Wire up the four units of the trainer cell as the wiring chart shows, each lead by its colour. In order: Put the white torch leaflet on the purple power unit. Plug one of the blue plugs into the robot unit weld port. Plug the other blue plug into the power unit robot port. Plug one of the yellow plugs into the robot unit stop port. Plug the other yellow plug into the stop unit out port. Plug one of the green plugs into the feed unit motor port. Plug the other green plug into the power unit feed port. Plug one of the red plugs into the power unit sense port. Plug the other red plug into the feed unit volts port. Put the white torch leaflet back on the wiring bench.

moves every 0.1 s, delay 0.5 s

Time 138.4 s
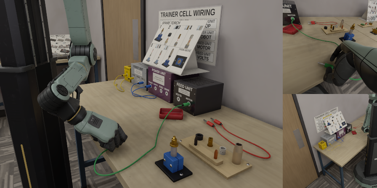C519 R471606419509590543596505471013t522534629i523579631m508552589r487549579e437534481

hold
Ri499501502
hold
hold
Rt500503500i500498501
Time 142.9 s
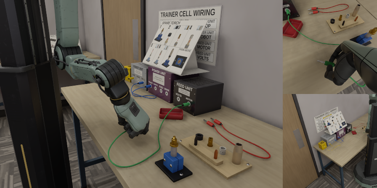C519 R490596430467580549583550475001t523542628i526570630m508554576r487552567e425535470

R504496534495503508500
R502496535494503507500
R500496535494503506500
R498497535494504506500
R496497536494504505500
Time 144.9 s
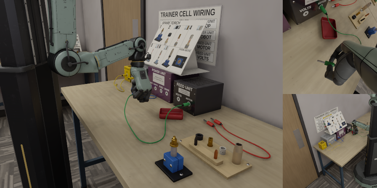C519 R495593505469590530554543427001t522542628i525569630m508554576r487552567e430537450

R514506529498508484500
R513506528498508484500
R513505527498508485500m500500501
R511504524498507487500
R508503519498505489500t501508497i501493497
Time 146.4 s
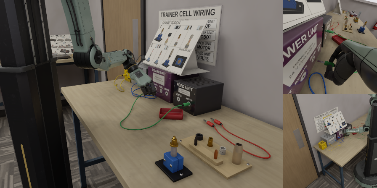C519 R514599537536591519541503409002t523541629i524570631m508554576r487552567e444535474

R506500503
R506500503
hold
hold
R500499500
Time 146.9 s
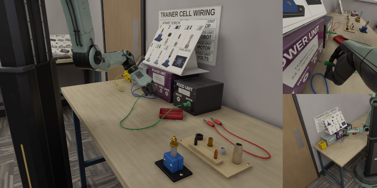C519 R516599539539589523543504410002t523541629i524570631m508554576r487552567e444535474

hold
hold
R503500502
R506500503
R506500503
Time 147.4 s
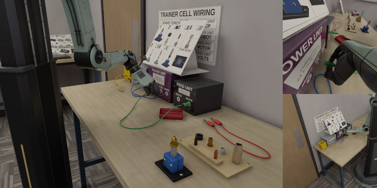C519 R518599540539589523543504410002t523541629i524570631m508554576r487552567e445535475

R506500503
R507500504t502509496i502491495
R508500505t502511495i502489494
R508500505t502512494i502488493
R508500505t503514493i503487493
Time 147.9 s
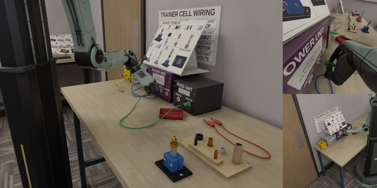C519 R519599540539589523543504410002t523541629i524570631m508554576r487552567e445535476

R510500506t504515493i503486493
R511499507t504516493i503485493
R512500507t503516493
R513500507
R513500507
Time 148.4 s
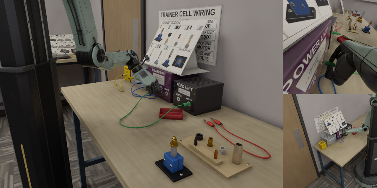C519 R521599542539589523543504410001t522542628i524569630m508554576r487552567e447534478

R512500507
hold
R510500505500499500500
hold
hold
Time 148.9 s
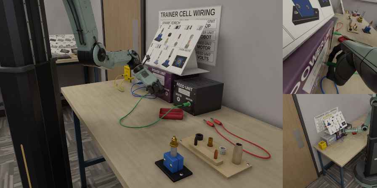C519 R523599543540589522543504410000t517543627i529570631m508554576r487552567e448534481

R505500503t506511496i499487493
R501500501500500500500t502504499i499496498
R500500500t500499500i500500499
Ri500501500
Rt500499500
R498501499i500501500
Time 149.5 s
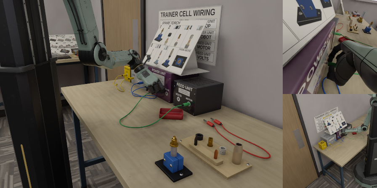C519 R524599543540589522543503410000t516543627i529570631m508554576r487552567e448533481

R491502495t500497500i500503500
R484503491t502493502i500507500m500499504r500499504
R484502491t505493501i498507499m500499507r500498506
R489501494t505497501i496504499m500500507r500499506
R494501498t504501501i497500500m500500507r500499507
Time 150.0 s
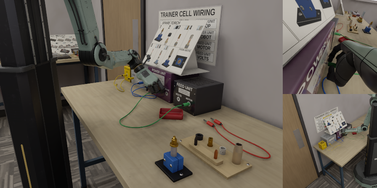C519 R524599543540589522543503410003t516540627i529571631m508554576r487552567e448534480

Ri498499500m500499506r500499506
Rt501501500i498499500m500499505r500499505
hold
Rt500501500i499498500
Rt500504500i500495500
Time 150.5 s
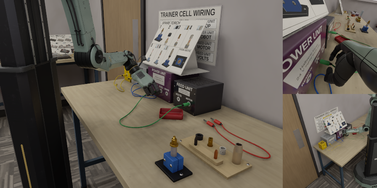C519 R517600539540589522543503410013t521534628i526579630m508553583r487550573e445535475

hold
Ri500495500
Rt500502500i500495500
Ri501495500
Rt500502500i501495500
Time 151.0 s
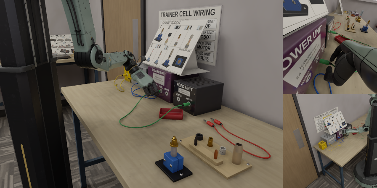C519 R517600540540589522543503410008t522536629i524576631m508552589r487549579e445535475

Rt500504500i500499500
Rt500504500i500501500
R500500500t500505500
Rt501503498i501494497m500500499r500500499
Rt501505496i502490495m500500496r500500496
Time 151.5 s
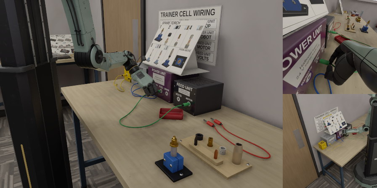C519 R517600540540589522543503410001t522540629i525568631m508552589r487549579e445535475

Rt501506496
Rm500500496r500500496
Ri501492497m500500496r500500497
Rt501508496i501491496m500500496r500500497
Rt501510495i501490495m500500496r500501497
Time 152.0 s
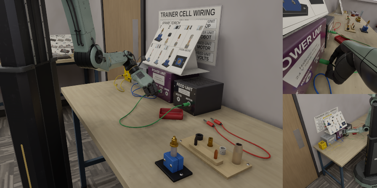C519 R517600540540589522543503410000t522544629i525568631m508552588r487549579e445535475

R501500501t502513493i503487493m500500496r500501497
R503499502t502514492i503486492m500500496r500501497
R506499504t502516492i503485491m500501497r500501497
R508499506500499499500m500501498
R509499508r500501498
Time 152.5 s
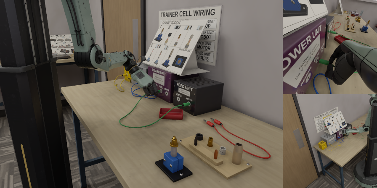C519 R517600539540589522543503410000t522544628i525566630m508552581r487549572e445535475

R511499509m500501499
R511499508
R509498507
R510498508
R510498508
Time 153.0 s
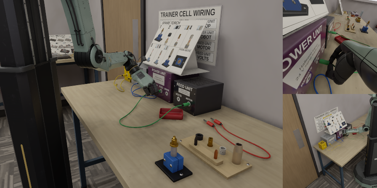C519 R518600540541589522543502410000t521545628i525566630m508553576r487551568e445535476

hold
hold
R503499504500499500500
R498499500
R498500499499500500500
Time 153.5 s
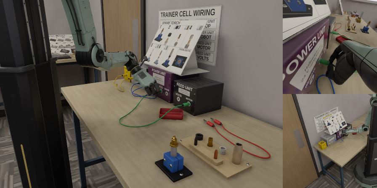C519 R520600541541589521542502409000t521545628i525566630m508554576r487551567e446534478

hold
hold
hold
hold
R500499500t502513493i502487492m500500501r500500501
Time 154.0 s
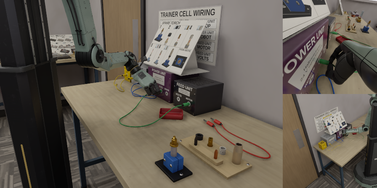C519 R519600540541588521542502409000t522545628i526566630m508554576r487551567e446535477

R501499501t501503498i500497497m500499506r500499505
Rt500493500i498509500m500499507r500499506
Rt500489502i498513501m500498510r500497509
Rt500488502i498513501m500500504r500498508
Rt500494500i499506500m499500506
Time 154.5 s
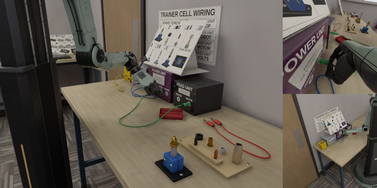C519 R519600540541589520542501409000t522545628i525565630m508554576r487551567e446535477

R499498498t500499499i500501500
R495488494t500498499i500502500m500500503
R492478489499499502500t500494501i499505500
R500477480496495507500t500491501i499509500
R511481472494491512500t499490503i498510503
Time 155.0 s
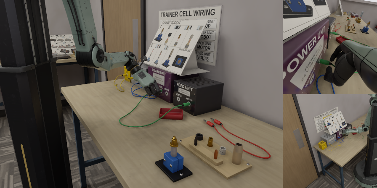C519 R520600541541589521542501409013t522534629i523579631m508553586r487548578e446534478

R517483467494489513500t497489508i497510508
R517484464494488512500t496489514i498507512
R516485460495487511500t499491515i499506514
R514486457496487511500t501494510
R512487455497486509500i500504505
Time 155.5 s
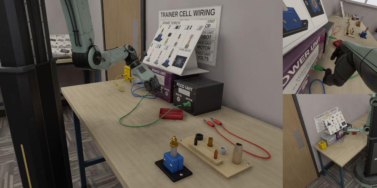C519 R519590532530593519549502413027t522525630i522589631m508553589r487548579e444536470

R512489454499485507500t500497501
R511492456500485505500t499500500
R510494459501485503500
R511498462502485502500
R514502466503486501500t501500500
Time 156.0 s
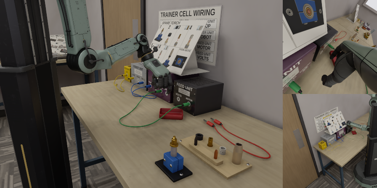C519 R526583512506599516567508426045t520511648i520599648m508553589r487548579e441537462

R517504469504486500500
R521506471505485499500
R524509473505485499500
R525510473505485498500
R526511472506484497500
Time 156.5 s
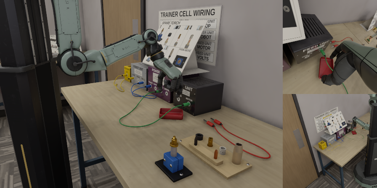C519 R533580487492598519586517451046t519511648i520601649m508553589r487548580e432537455

R526511472507484496500
R525511472507484496500
R524511472507484495500
R524511472507484495500
R523511472507484495500
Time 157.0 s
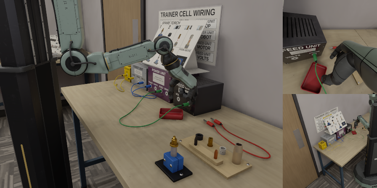C519 R546585472486595527596519481047t520511648i520601649m508553589r487548580e439537457

R522511473507485494500
R519510475506487495500
R516507480505489496500
R509503488502494497500
R503500496500498498500
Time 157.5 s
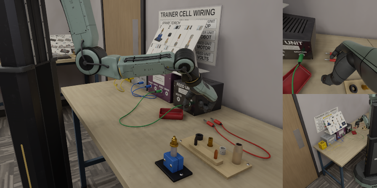C519 R559590459484592535598513512047t520511648i520601649m508553589r487548580e453536453

hold
hold
R501504507495500501500
R504508514490499501500
R504509518488498501500
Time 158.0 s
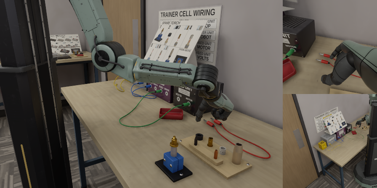C519 R567594449483590541595503532047t520511648i520601649m508553589r487548580e470531443

R503509517488498501500
R502511511493499501500
R501512503498500500500
R498510498
R496507497
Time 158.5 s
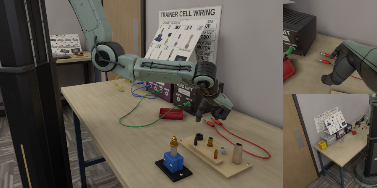C519 R568596452482593531594507533047t520511648i520601649m508553589r487548580e470531445

R491503497
R486501497
R484500496
R485500495
R492500496
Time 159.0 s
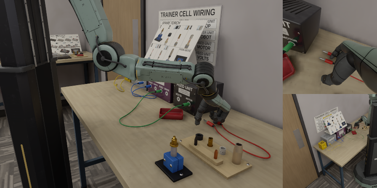C519 R568602455481595523594511533047t520511648i520601649m508553589r487548580e470531448

hold
hold
hold
hold
hold
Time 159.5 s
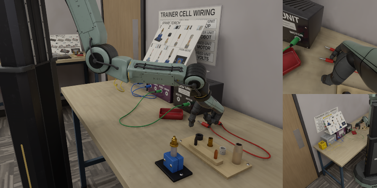C519 R561602453481596523594510533047t520511648i520601649m508553589r487548580e463533449

R501501500501499500500t500500499i500498497
R503503501502498500500t500504494i500495492
R505504502503497500500t500505492i500495491
R505506502504497500500i501496492
R506507502505497500500t500503493i501496492
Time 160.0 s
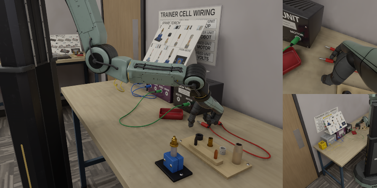C519 R561603453481596523594511533047t520511648i520601649m508553589r487548580e463533449

R506507502505496500500t501505490i501496492
R507506502505496500500t501505490i501496493
R507506503505497500500t501505493i501496496
R506506503505497500500t501504497i501496499
R505505502504497500500t501503499i501495500
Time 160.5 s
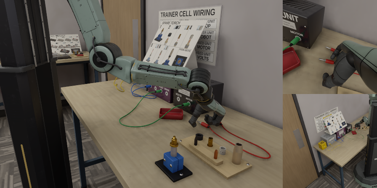C519 R563605454479594528592509539036t520517639i521593637m508553589r487548580e469531447

R504504501503498500500i501495500
R503503501502499500500t500502500i500495500
Rt500504500i500495500
R500501500t500505500i500495500
R499502500500500500500i500495500
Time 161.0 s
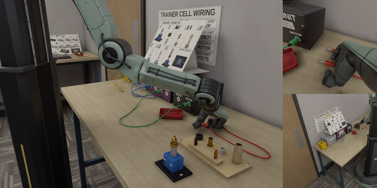C519 R566608456477591535589505545026t522524629i522587630m508553589r487548580e476528444

R500503500t500504500i500495500
Rt500503500i500496500
R499503500t500503500i500496501
Rt500504500i500496501
Rt500504500i500496501
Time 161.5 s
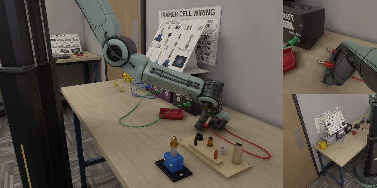C519 R567609456477590537588504547017t522529629i523579630m508553589r487548580e480526442

Rt500504500i501496501
Rt500504500i501496501
Ri501495500
R498501501t500502499i500498499
R497494501t501508496i501492495m500500497r500501497
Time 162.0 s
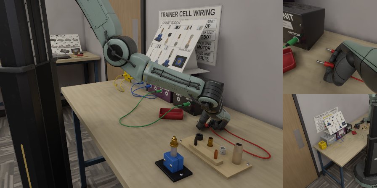C519 R568609456477590537588504547007t522536629i524572630m508553589r487548580e481526442

R497487502500501501500t501514493i502487492m500500496r500500496
R496486504500503501500t501511495i502490495
R494490507500505501500t501508497i501493497m500500496r500500497
R495496505t502509496i502492496m500500496r500500497
Rt502511494i502490494m500500496r500500497
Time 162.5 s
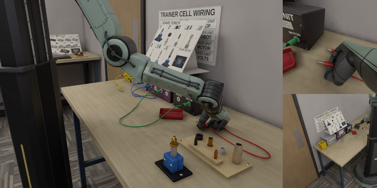C519 R567608456476590537588504547003t523538628i525568630m508553589r487549579e480527442

Rt502510495i502491495m500500496r500501497
Rt501505497i500495497m500500496r500501497
Ri500496498m500500497r500501497
Rm500501497r500501497
R499499501500501500500
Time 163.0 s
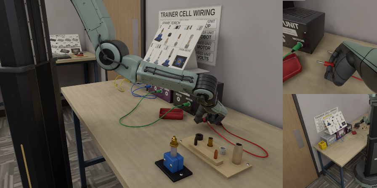C519 R565604458478590537591505542002t522539628i525568630m508553582r487549574e473530445

R494494506500506502500t501508498i501493498m500501498r500501498
R488489512500511503500
R482484516499513503500t501509497i501492497r500501499
R479481518498515503500t501511495i502491495
R477480520499516504500t501513494i502489494
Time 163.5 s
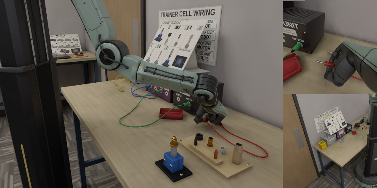C519 R565604459478590538591505541003t523539628i525568630m508554577r487550568e473530445

R477479521499517504500t502514493i503487493
R477479521499517504500t503516492i503486492
R475479521499517504500t503517492i502485492
R475479521499517504500
R476480522500517503500
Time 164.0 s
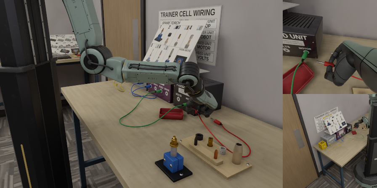C519 R557596466482590541598511519003t522539629i525568630m508554576r487552567e458535451

R478484523500517503500t503517491
R480489525500517503500
R484497528500517503500
R489506531501517502500
R491511532501517502500
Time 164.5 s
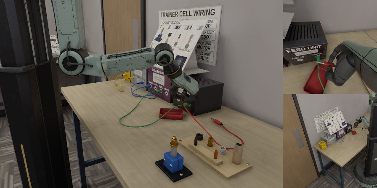C519 R544584477490590543597517486002t522539629i526567630m508554576r487552567e435537457

R491514533501516502500
R490515532501516501500
R486515531500517501500
R483515530500517501500
R482515529500517500500
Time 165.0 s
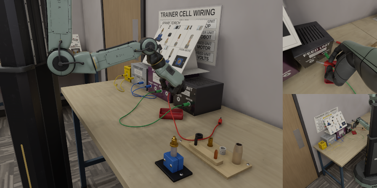C519 R534583495503590544585521451002t522539629i526567630m508554576r487552567e424536452

R483516530500517500500
R485516531501517501500
R489515529501517501500
R492513526500515500500
R495508519500510500500
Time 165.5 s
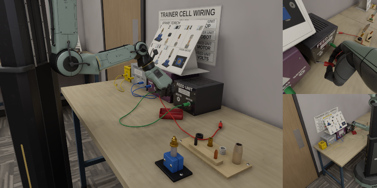C519 R527590510514590541567522429002t522539629i526567630m508554576r487552567e429537450

R497503509500504501500t504517491
Rt504516492i501487493
Rt504512494i500491495
Rt503508496i500495497m500500499
hold
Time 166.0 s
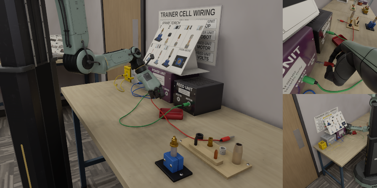C519 R521599526528590534541521411002t522539629i526567630m508554576r487552567e440537461

R501501500500501500500
R504501501501501498500m500500501
R506501502501501497500
R506501503501501498500
R506500503
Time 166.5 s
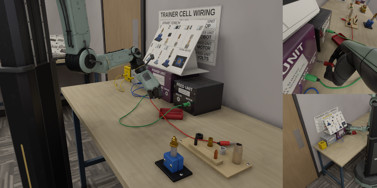C519 R521599526527590534541521411003t524539629i524568630m508554575r487552567e440537462

R504499502
hold
hold
hold
R502500501
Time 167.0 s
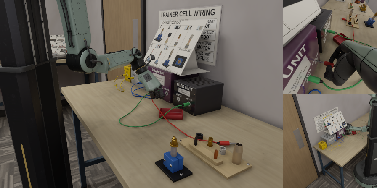C519 R524599527531589535540521411003t524539628i524568630m508554576r487552567e441537463

R505500503i501493497
R506500503
R506500503
R506499504
R507499505t502510496i502491495
Rt501512495i503488494
